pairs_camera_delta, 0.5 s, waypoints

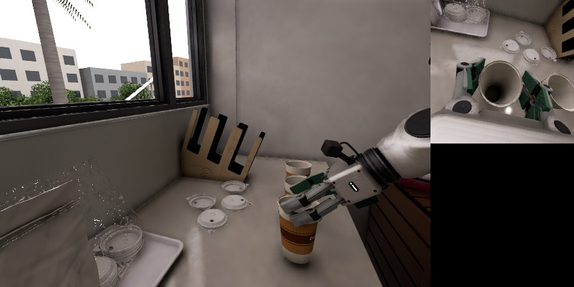R 176 127 431, -63 55 55, 53 -22 82, 76. Camera 375, -4 -97 -24

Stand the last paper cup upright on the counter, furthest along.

position x=+3 y=+17 z=+1 rotation rx=+0.0 ry=+0.1 rz=-0.2 grip=+36
